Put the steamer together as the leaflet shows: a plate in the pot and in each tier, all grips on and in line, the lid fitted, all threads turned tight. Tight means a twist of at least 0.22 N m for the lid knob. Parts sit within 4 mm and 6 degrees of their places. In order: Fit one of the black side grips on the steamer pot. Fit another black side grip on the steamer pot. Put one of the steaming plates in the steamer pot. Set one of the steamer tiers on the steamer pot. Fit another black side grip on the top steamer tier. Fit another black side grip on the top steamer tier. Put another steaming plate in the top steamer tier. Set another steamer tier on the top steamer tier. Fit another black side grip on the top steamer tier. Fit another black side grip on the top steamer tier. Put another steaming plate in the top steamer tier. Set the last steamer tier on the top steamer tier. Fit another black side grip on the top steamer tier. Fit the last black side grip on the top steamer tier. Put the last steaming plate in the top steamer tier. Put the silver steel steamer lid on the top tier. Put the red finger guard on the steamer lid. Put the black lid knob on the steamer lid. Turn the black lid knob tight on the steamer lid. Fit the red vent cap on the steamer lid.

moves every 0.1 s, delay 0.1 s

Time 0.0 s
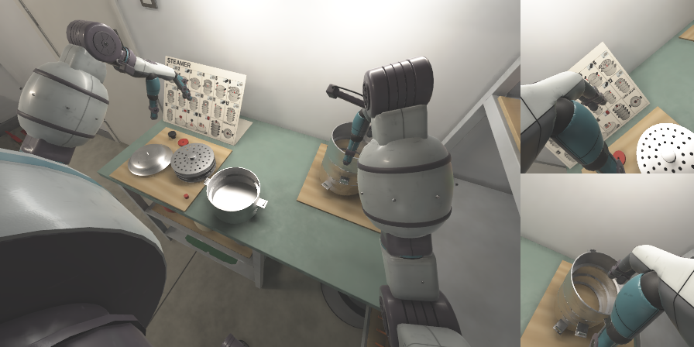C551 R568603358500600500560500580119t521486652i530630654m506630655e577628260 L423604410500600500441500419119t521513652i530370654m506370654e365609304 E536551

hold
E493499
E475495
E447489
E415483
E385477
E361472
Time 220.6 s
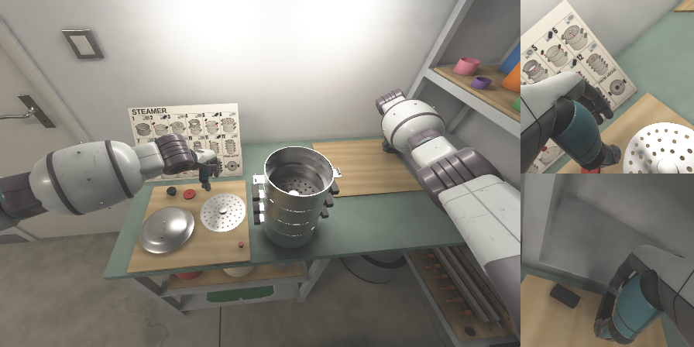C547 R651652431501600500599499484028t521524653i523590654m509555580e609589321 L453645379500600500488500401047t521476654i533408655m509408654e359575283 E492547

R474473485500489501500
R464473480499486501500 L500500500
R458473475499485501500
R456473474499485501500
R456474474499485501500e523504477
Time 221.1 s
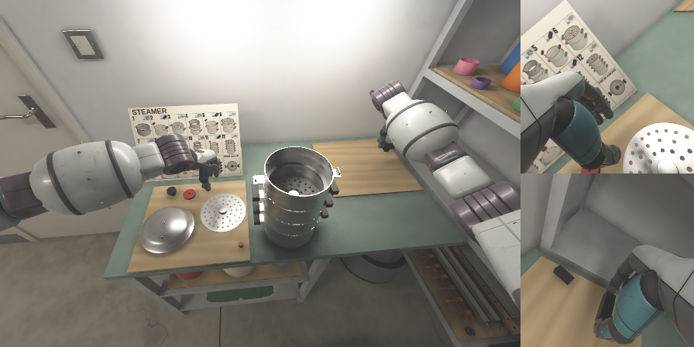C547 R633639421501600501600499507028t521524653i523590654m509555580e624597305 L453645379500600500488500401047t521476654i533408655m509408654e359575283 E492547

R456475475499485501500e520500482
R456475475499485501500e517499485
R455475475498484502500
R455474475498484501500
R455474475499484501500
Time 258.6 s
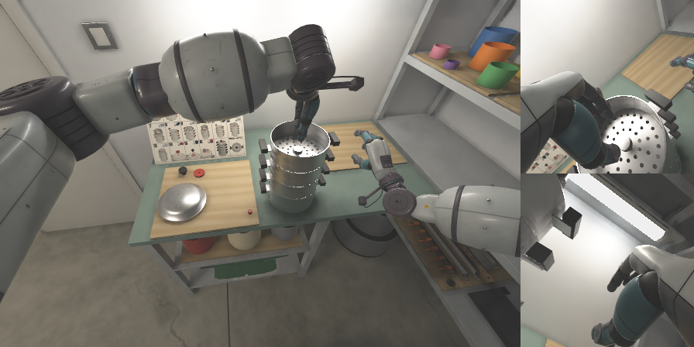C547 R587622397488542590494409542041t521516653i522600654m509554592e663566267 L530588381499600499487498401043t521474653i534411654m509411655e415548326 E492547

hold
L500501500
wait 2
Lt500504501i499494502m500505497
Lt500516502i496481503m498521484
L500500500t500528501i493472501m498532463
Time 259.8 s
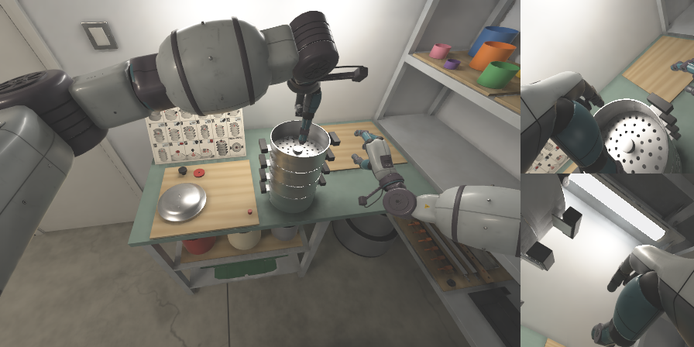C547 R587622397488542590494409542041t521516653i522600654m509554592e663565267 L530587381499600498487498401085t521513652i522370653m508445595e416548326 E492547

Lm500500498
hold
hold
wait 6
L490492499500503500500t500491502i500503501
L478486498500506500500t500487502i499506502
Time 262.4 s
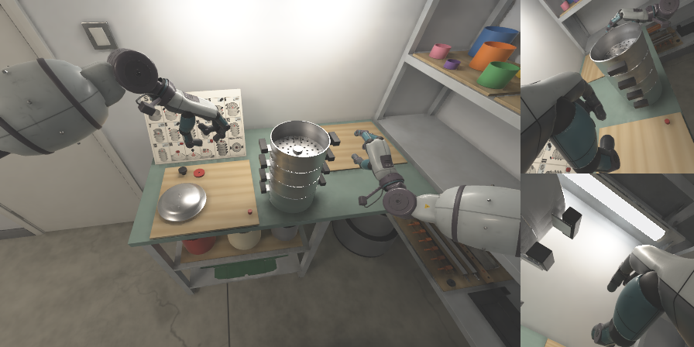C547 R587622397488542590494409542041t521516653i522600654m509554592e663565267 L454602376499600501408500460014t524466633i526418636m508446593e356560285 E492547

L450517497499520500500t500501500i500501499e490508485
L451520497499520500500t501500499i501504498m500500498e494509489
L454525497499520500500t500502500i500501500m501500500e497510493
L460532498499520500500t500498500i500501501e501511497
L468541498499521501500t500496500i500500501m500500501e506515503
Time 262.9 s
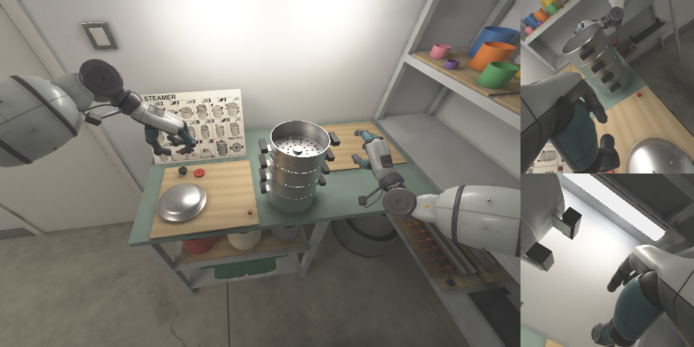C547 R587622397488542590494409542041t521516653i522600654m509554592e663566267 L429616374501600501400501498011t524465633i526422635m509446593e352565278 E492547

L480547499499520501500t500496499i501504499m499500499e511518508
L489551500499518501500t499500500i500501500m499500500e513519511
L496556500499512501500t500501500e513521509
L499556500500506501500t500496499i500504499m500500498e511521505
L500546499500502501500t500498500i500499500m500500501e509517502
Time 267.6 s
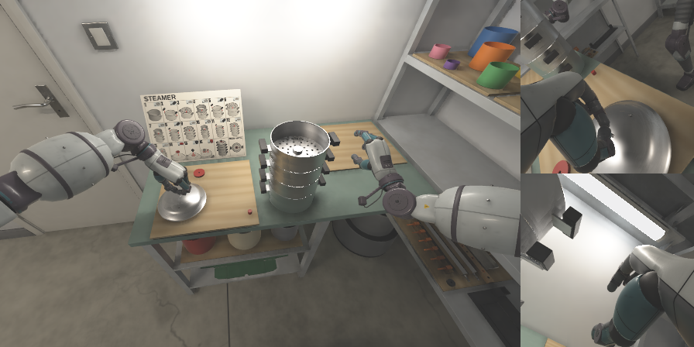C547 R587622397488542590494409542041t521516653i522600654m509554592e663566267 L424654371500600500402500521000t524456632i527428635m509446586e359581280 E492547

Lt500506501m500500507
hold
Li499500500
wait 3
L500491501
L500484502
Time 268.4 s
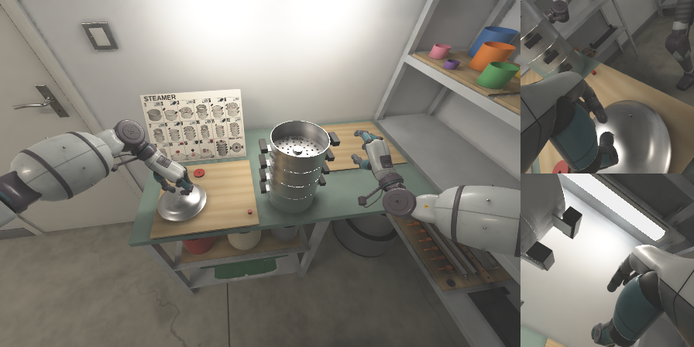C547 R587622397488542590494409542041t521516653i522600654m509554592e663566267 L424653371500600500402500521008t524462633i526422636m509446593e359581280 E492547

L500484503
L500493503500501500500
hold
hold
hold
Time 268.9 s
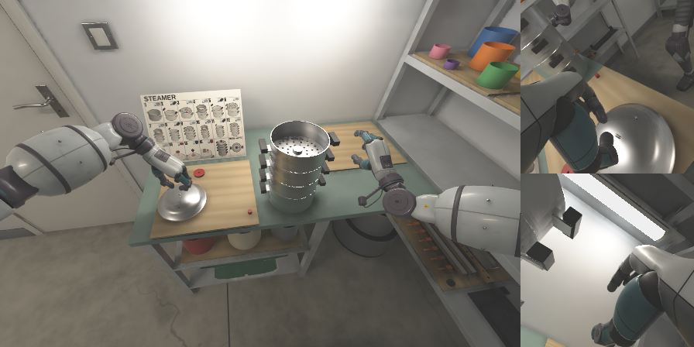C547 R587622397488542590494409542041t521516653i522600654m509554592e663566267 L424649372500600500402500521008t524462633i526422636m509446593e359580281 E492547

hold
L500509499
L501518498
L501524498
L501521499e503506501
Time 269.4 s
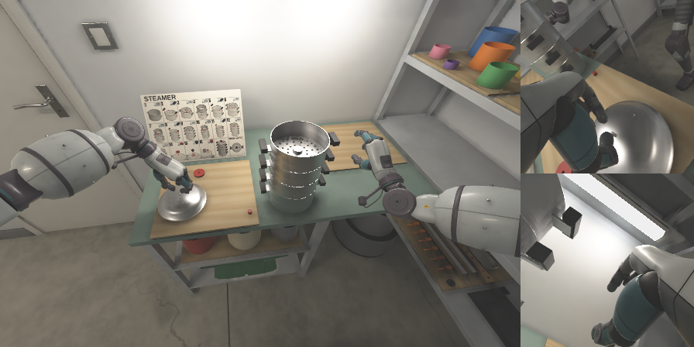C547 R587622397488542590494409542041t521516653i522600654m509554592e663566267 L424656372500600500402500521008t524462633i526422636m509446593e360582280 E492547

L501517500
L500512500
L500507500
hold
hold
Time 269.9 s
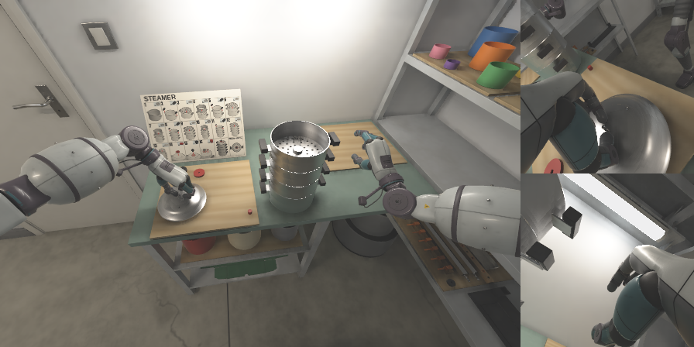C547 R587622397488542590494409542041t521516653i522600654m509554592e663566267 L424660372500600500402500521008t524462633i526422636m509446593e361584281 E492547

Lt500498500i500502500
Lt500495500i501505500
Li501505500
Lt500496500i501505500
Lt500497500i500505500
Lt500497500i500505500
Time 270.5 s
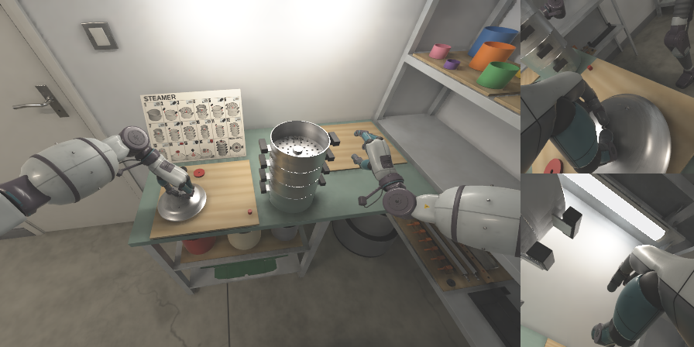C547 R587622397488542590494409542041t521516653i522600654m509554592e663566267 L424660372500600500402500521000t524456633i527429636m509446593e361584281 E492547

Lt500501500i501505500
Lt500500499i500501499
Lt501496497i501503497m500500498
Lt501492497i501506496m500501496
Lt501492496i501507496
Lt501492497i501507497m500500496
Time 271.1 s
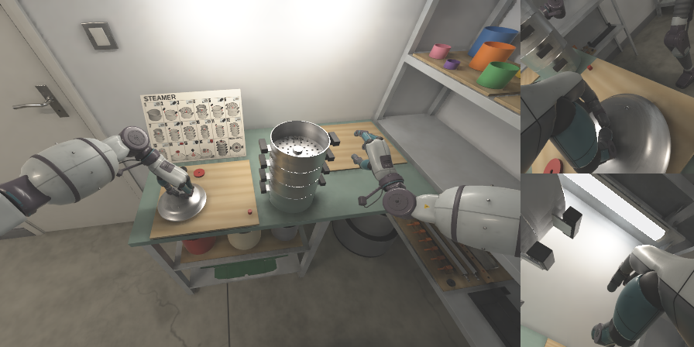C547 R587622397488542590494409542041t521516653i522600654m509554592e663566267 L424661372500600500402500521000t524454632i528433634m509446589e361584281 E492547

Lm500500496
Lm500500496
Lm500500496
L500499500m500500496
L500495500
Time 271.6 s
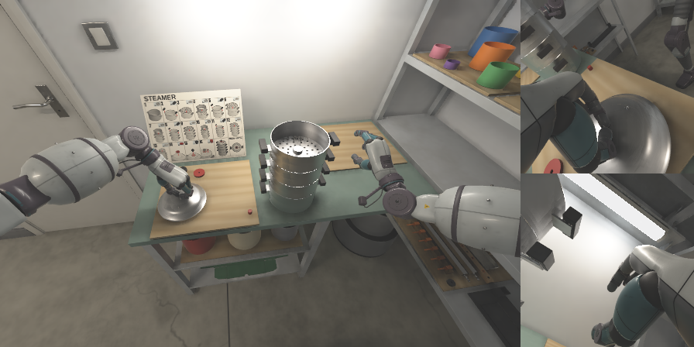C547 R587622397488542590494409542041t521516653i522600654m509554592e663566267 L424660372500600500402500521000t524454633i528433635m509446582e361584281 E492547

L500490500t501492496i502508496m500499497
L500485500
L500483500
L500487500m500499498
hold
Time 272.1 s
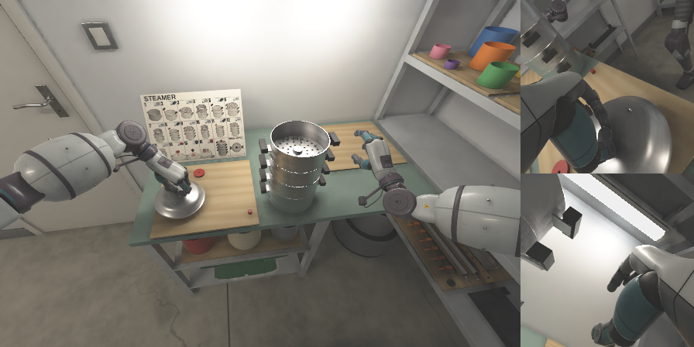C547 R587622397488542590494409542041t521516653i522600654m509554592e663566267 L424654372500600500402500521000t524454632i529434635m509445580e359582280 E492547

hold
hold
L500485500
L500470500e494486500
L500453500e492479500
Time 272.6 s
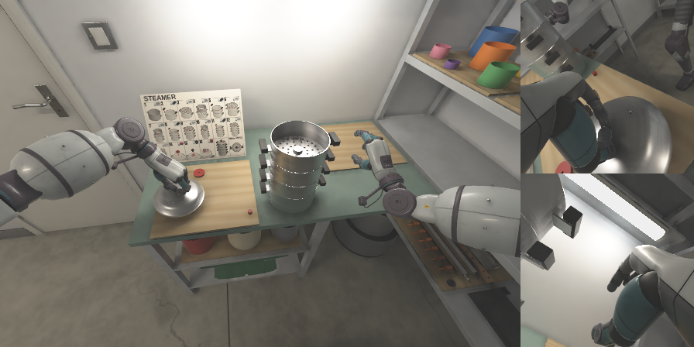C547 R587622397488542590494409542041t521516653i522600654m509554592e663565267 L424648371500600500402500521000t524454632i529434635m509444578e358579280 E492547

L500447499e492478500
L500442500499498500500e492478500
L500444500499496499500e492478499
L500446500499490499500e489479494
L501447501500484499500e487480489
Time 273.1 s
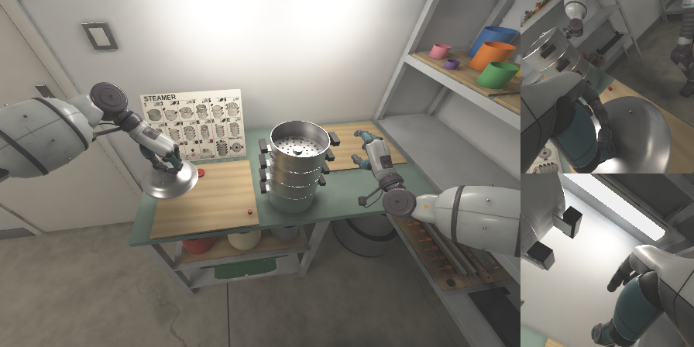C547 R587622397488542590494409542041t521516653i522600654m509554592e663566267 L424621372500600500401500515000t524454632i529434635m509444578e353568279 E492547

L506450500500481499500e487482489
L511452501500480498500e489482490
L522458502500480498500e493484495
L531463503500480498500e498486500
L541473503500481499500e502490505
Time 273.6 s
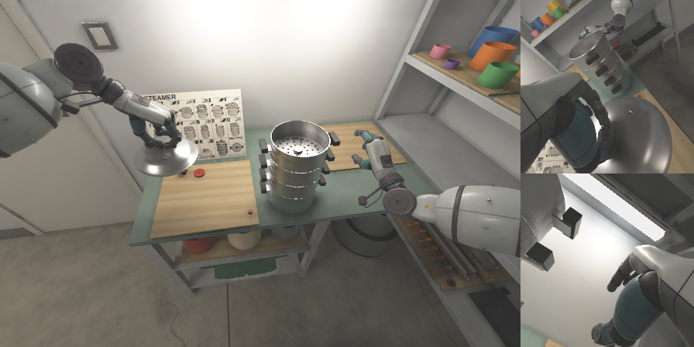C547 R587622397488542590494409542041t521516653i522600654m509554592e663566267 L433598372502600500402502479000t524454632i529434635m509444578e349559276 E492547

L546480504501481499500e505492509
L549487504501480499500e507494512
L549489505501480498500t502492496e509494515
L550490505502480498500e512493518
L550491504502481499500e515493521
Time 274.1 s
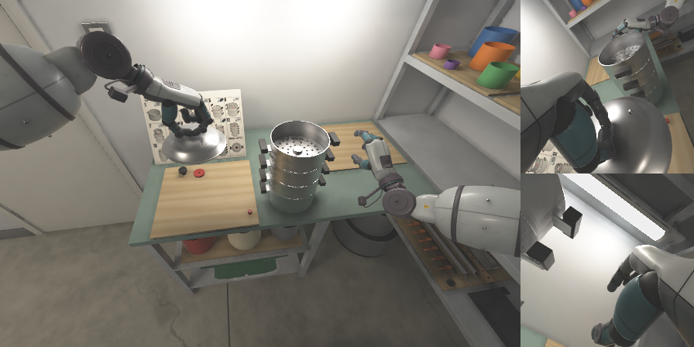C547 R587622397488542590494409542041t521516653i522600654m509554592e663566267 L459590375503600502417504444000t524454632i529434635m509444578e354555283 E492547

L550491504502481499500e518493524
L550492504501480499500e522494527
L551492504501480499500e526494530
L551490505502480499500e531493533
L550491505502480500500
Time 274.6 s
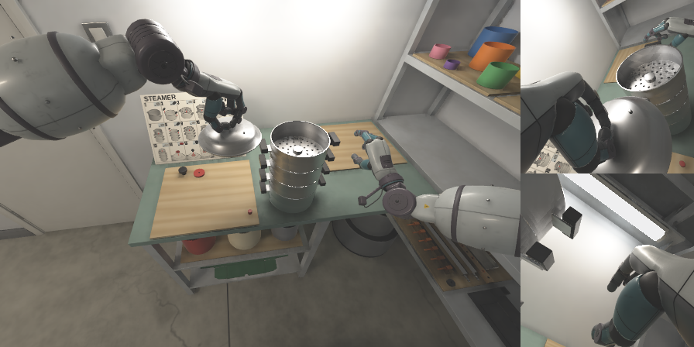C547 R587622397488542590494409542041t521516653i522600654m509554592e663566267 L482586377504600505439506421000t524454632i529434635m509444578e366551297 E492547

L550491505502480500500
L551490505502480500500
L551492504502480501500e550491536
L551492504502480501500t503492496e555489535
L551492505502480501500e559489533
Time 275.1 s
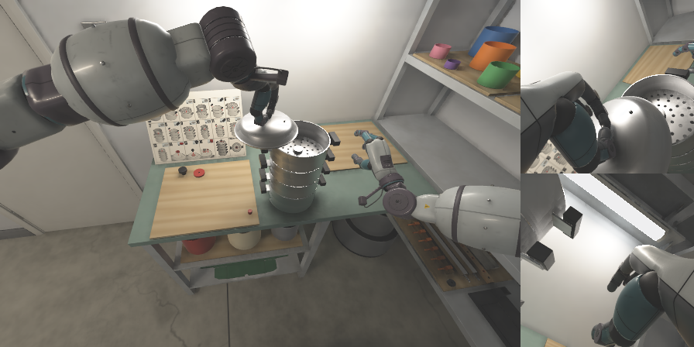C547 R587622397488542590494409542041t521516653i522600654m509554592e663566267 L508581380502600508471508405000t524454632i529434635m509444578e389548315 E492547

L551497505502480501500e562493530
L549503504502481501500e562496526
L537512503502486501500e548501518
L522518502501491501500
L508514501
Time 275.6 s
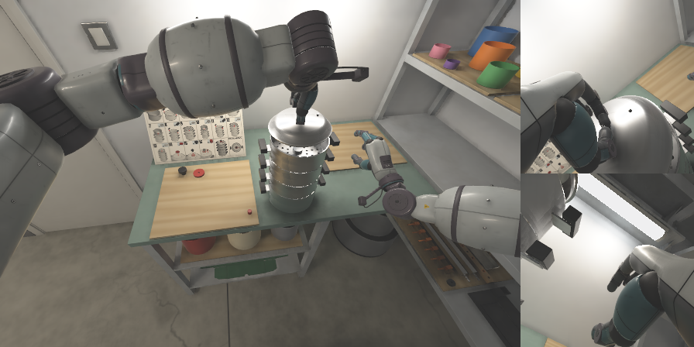C547 R587622397488542590495409542041t521516653i522600654m509554592e663566267 L528584382500599510498510401000t525454633i529434635m509444578e414547326 E492547

L501504500
hold
hold
hold
hold
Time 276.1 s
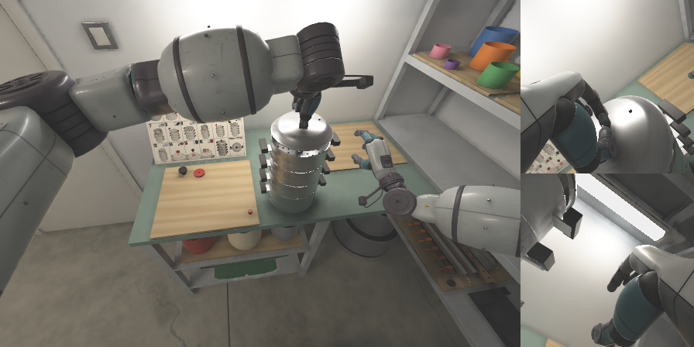C547 R587622397488542590494409542041t521516653i522600654m509554592e663565267 L529585382499599511499511401000t525454633i529434635m509444578e416548326 E492547

L500500500
L500500500500499500500
hold
hold
hold
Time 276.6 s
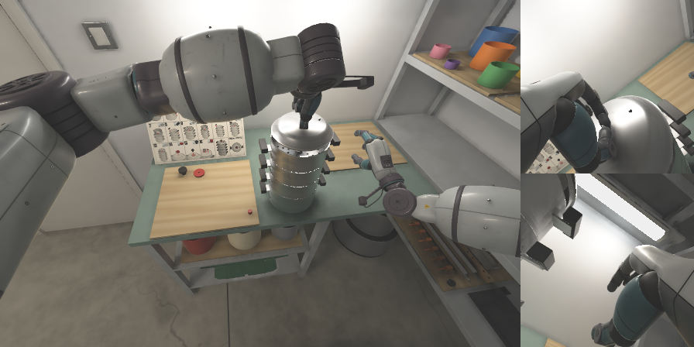C547 R587622397488542590494409542041t521516653i522600654m509554592e663565267 L529586382499599511500511401000t525454633i529434635m509444578e416548326 E492547

L500504501499503501500
L500508501499505501500
L500509501
L500507501500502500500
L500506500
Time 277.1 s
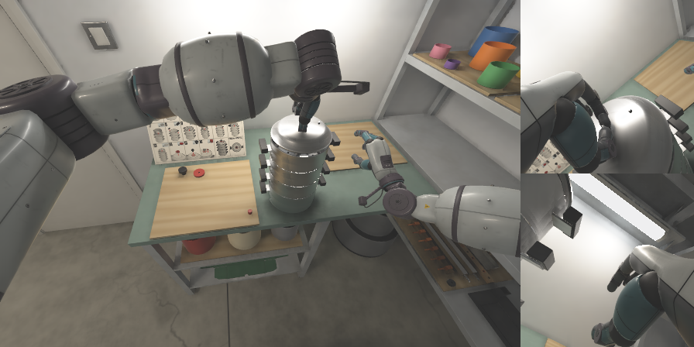C547 R587622397488542590494409542041t521516653i522600654m509554592e663565267 L529589382498600510495510401000t525454633i529434635m509444578e415550326 E492547

L500506500
L500506499
L500505500
L500503500
hold
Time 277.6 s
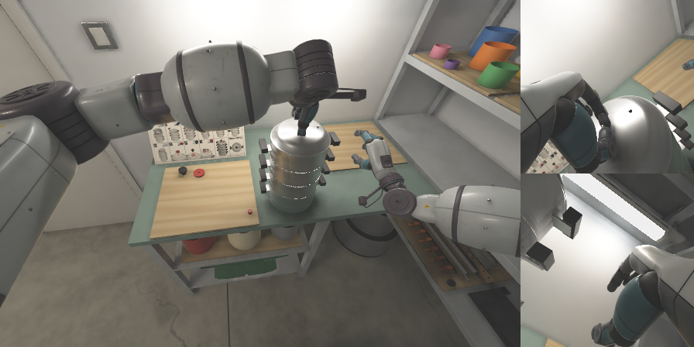C547 R587622397488542590494409542041t521516653i522600654m509554592e663565267 L529592382499600510494510401000t525454632i529434635m509444578e415552326 E492547

hold
L500500500
Lt502493497i500506497
Lt501498499i500502499
Lt500501500i501500500
Li500499500
Lt500501500i500499500
Lt500501500i500499500
Lt500503500i500497500
Lt500508500i499491500m500501504
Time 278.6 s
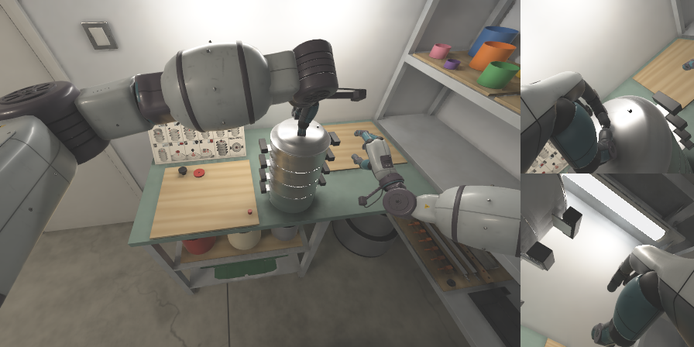C547 R587622397488542590494409542041t521516653i522600654m509554592e663565267 L529592382499600510494510401000t524456633i529432635m509444578e415552326 E492547

Lt500507500i498491500m500501507
Lt500503501m500500507
Lm499500508
Lm499500507
Lm500500505
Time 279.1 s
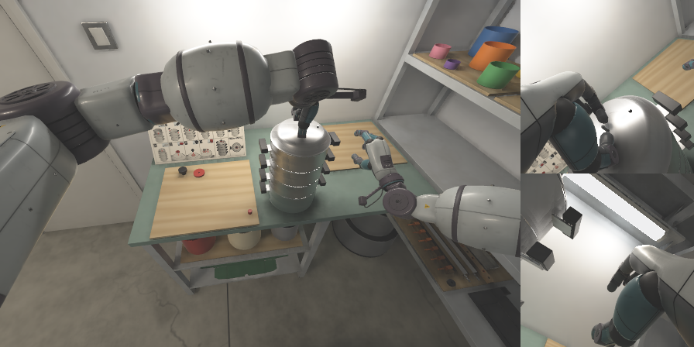C547 R587622397488542590494409542041t521516653i522600654m509554592e663565267 L529592382499600510494510401008t524462633i527422635m508445589e415552326 E492547

Li499500500m500500503
hold
hold
hold
L500486500t499500500e501489501
L497474501t499502500i500498500e499482501
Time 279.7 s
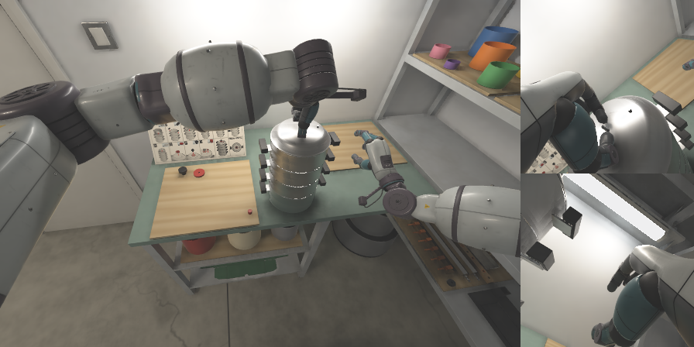C547 R587622397488542590494409542041t521516653i522600654m509554592e663565267 L529590382498600509495509401008t524462633i526422635m508446593e415550326 E492547

L482473505499501500500t500506500i500495500
L464489509t500509500i499492500
L452505513t500510500i498490500
L448519514499501500500t500511503i498489502e458510482
L448528514498501500500t499508505i498491504e458513480
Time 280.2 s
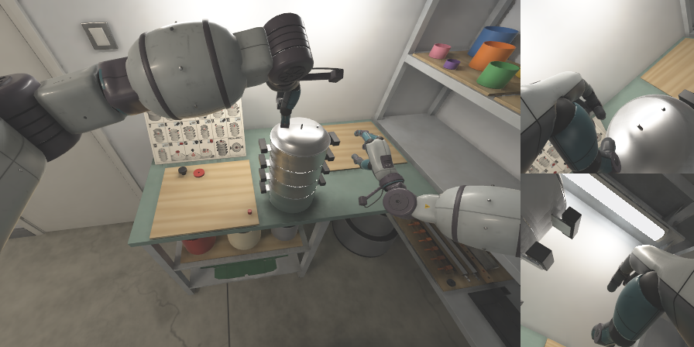C547 R587622397488542590494409542041t521516653i522600654m509554592e663565267 L512587387498600508493508401026t524474634i525410636m508445593e401549321 E492547

L450528514498501499500t500505503i499495503e459514478
L451529513e462516477
L450529513499501500500e464514477
L449529514499501500500e467513477
L449530514e469513476
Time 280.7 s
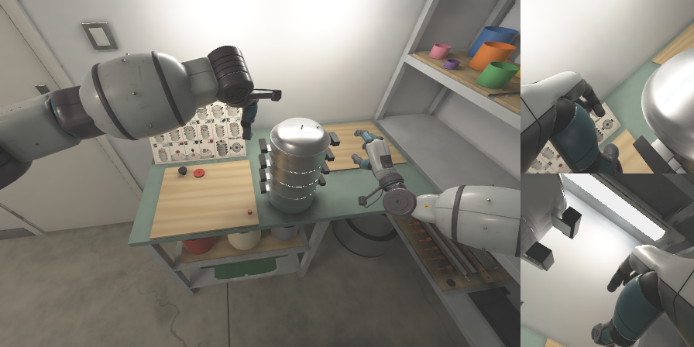C547 R587622397488542590494409542041t521516653i522600654m509554592e663565267 L486602394499600505491505401033t524479637i524405639m508445593e382556310 E492547

L450528514499501499500e471511476
L450529513e473511477
L450530513499501500500e476511478
L450528513499501500500e479509479
L450528513e481508480
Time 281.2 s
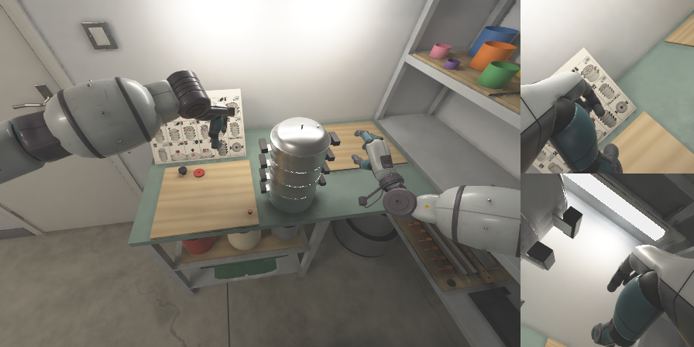C547 R587622397488542590494409542041t521516653i522600654m509554592e663565267 L460617401499600503489503401033t524479637i524405639m508445593e368561298 E492547

L450531513499500499500e483509481
L452533513499501499500e486510483
L456536512499501500500e490511486
L464544510499501500500e495515490
L471550507e499518493
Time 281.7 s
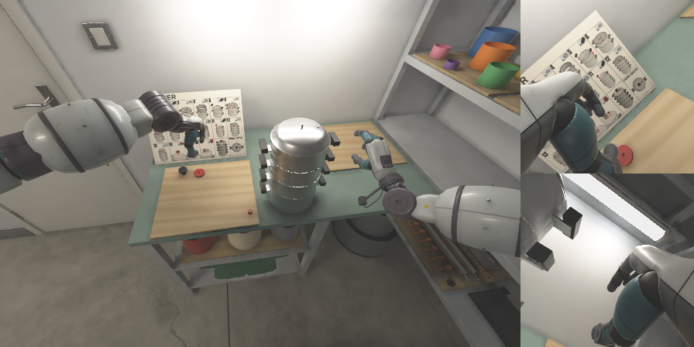C547 R587622397488542590494409542041t521516653i522600654m509554592e663566267 L437635407500600501488501401033t524479637i524405639m508445593e362567291 E492547

L482554505e503521496
L491554503500500500500
L497547501
L499533500
L501518499
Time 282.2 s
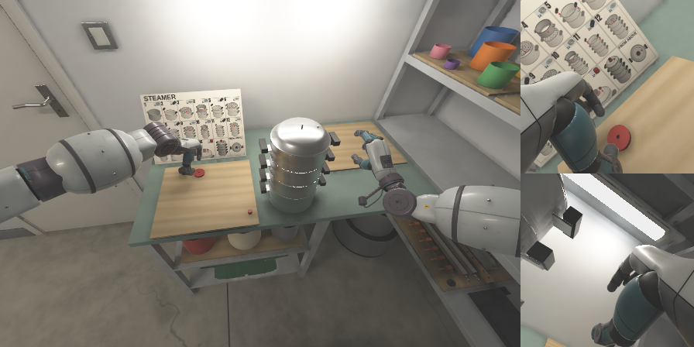C547 R587622397488542590494409542041t521516653i522600654m509554592e663565267 L431659408500600500488500401033t524479637i524405639m508445593e365577289 E492547

hold
hold
hold
hold
hold
L500511502
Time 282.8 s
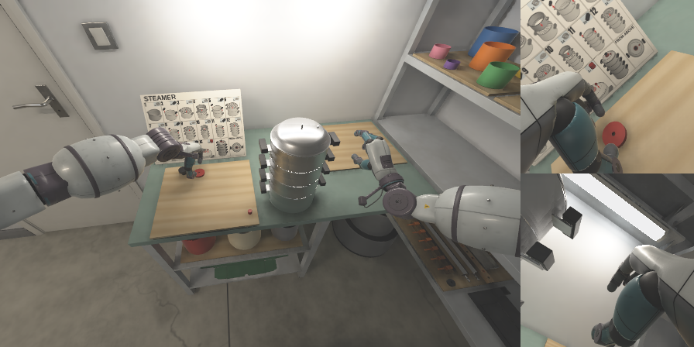C547 R587622397488542590494409542041t521516653i522600654m509554592e663566267 L431661408500600500488500401033t524479637i524405639m508445593e365578289 E492547

L500521504
L500523503e507508503
L500515502t500497496i500502497
L500508500t500494496i501505496
L501506499
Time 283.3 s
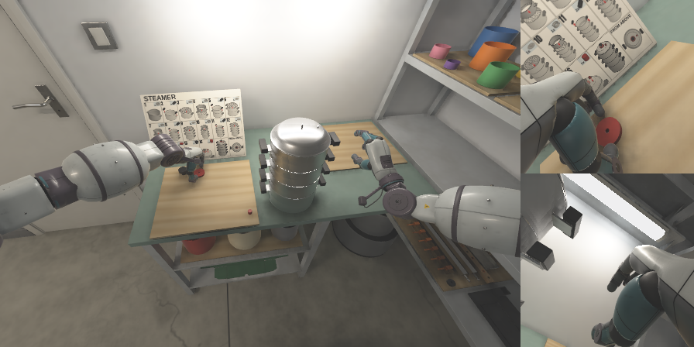C547 R587622397488542590494409542041t521516653i522600654m509554592e663566267 L431669409500600500488500401031t524477635i524407637m508445593e368582290 E492547

L500504499i501504499
L500503500t500501501i501505500
L500503500t500502502i500502500
Lt500498501i500504499m500500497
Lt501493500i501506498m500501496
